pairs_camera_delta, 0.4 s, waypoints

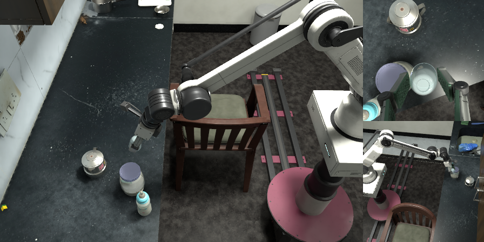R -164 79 1130, -41 51 75, 24 -73 63, 45. Camera 1915, 0 -65 -76

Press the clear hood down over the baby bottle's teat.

position x=+33 y=+138 z=-97 rotation rx=+0.6 ry=-1.6 rz=+2.4 grip=-10
